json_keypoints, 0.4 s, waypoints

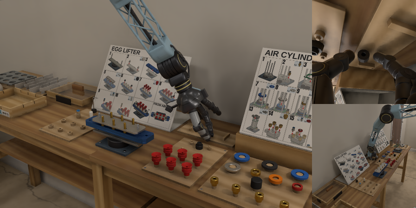R 819 -247 811, 13 -48 -87, 97 25 1, 38, tips 0 -31 176, 30 125 157, 0 30 178, -30 125 157. Base. Camera -279 -722 1381, 79 50 -36, 53 -85 -1
{"arm": {"points": [803.6, -189.5, 915.4, 791.3, -254.3, 811.0, 847.1, -239.7, 811.4], "thumb": [0.0, -31.5, 176.2], "index": [30.3, 124.9, 156.9], "middle": [0.0, 29.6, 177.8], "ring": [-30.3, 124.9, 156.5]}, "base": [0.0, 0.0, 0.000]}

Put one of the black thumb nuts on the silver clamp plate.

{"arm": {"points": [803.4, -189.4, 915.2, 796.3, -252.6, 810.9, 841.0, -240.9, 811.1], "thumb": [0.0, -25.1, 174.6], "index": [30.3, 120.9, 159.9], "middle": [0.0, 21.8, 176.4], "ring": [-30.3, 120.4, 160.5]}}
